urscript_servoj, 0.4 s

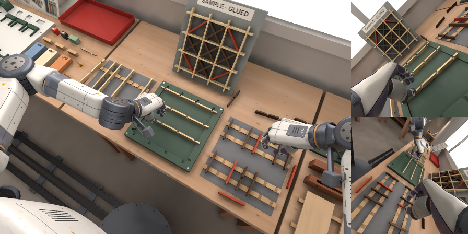R joints 82 58 -74 79 119 -85 -69, 554 -309 138, -1 0 -100, 0 100 0, 7, tips 15 31 124, 16 62 125, 6 44 74, -10 40 66, -21 39 59. L joints 79 38 -90 124 38 -82 80, 502 68 68, 8 0 -100, -98 16 -8, 14, tips 15 -32 124, 24 -61 126, 6 -62 125, -10 -40 66, -21 -39 60. Torso joints 655. Camera 262 -197 740, 36 27 -89, 52 -85 -5
servoj([1.4320, 1.0122, -1.2999, 1.3785, 2.0776, -1.4806, -1.2101]) # right
rq_move(237) # right
set_thumb([0.015, 0.031, 0.124]) # right
set_index([0.016, 0.062, 0.125]) # right
set_middle([0.006, 0.044, 0.074]) # right
set_ring([-0.010, 0.040, 0.066]) # right
set_little([-0.021, 0.039, 0.059]) # right
servoj([1.3793, 0.6617, -1.5631, 2.1674, 0.6716, -1.4272, 1.4006]) # left
rq_move(217) # left
set_thumb([0.015, -0.032, 0.124]) # left
set_index([0.024, -0.061, 0.126]) # left
set_middle([0.006, -0.062, 0.125]) # left
set_ring([-0.010, -0.040, 0.066]) # left
set_little([-0.021, -0.039, 0.060]) # left
set_torso([0.655])

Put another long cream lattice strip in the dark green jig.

servoj([1.4374, 1.0112, -1.2988, 1.3767, 2.0782, -1.4864, -1.2072]) # right
set_thumb([0.015, 0.032, 0.125]) # right
set_index([0.015, 0.062, 0.125]) # right
set_little([-0.021, 0.039, 0.060]) # right
servoj([1.4497, 1.0852, -1.6157, 2.1573, 0.9972, -0.8847, 0.7038]) # left
rq_move(216) # left
set_torso([0.652])
